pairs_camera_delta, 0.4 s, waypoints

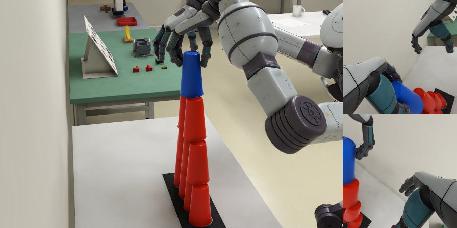R 21 -215 1736, 1 92 39, -95 13 -30, 102, tips 21 -4 153, 30 119 155, 6 119 155. L 63 -169 1531, 2 92 39, 94 12 -33, 54, tips 21 -19 153, 30 -93 154, 6 -92 154. Base. Camera 964, -2 -92 -39

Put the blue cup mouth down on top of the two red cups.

R: position x=+0 y=+0 z=+0 rotation rx=-0.3 ry=+0.5 rz=+0.2 grip=+1 thumb thumb_x=+0 thumb_y=+1 thumb_z=+0 index index_x=+0 index_y=+1 index_z=+0 middle middle_x=+0 middle_y=+0 middle_z=+0 | L: position x=+0 y=-9 z=-4 grip=+20 thumb thumb_x=+0 thumb_y=+11 thumb_z=+0 index index_x=+0 index_y=-13 index_z=+0 middle middle_x=+0 middle_y=-13 middle_z=+0 | base forward=+0 left=+0 turn_left=+0.0
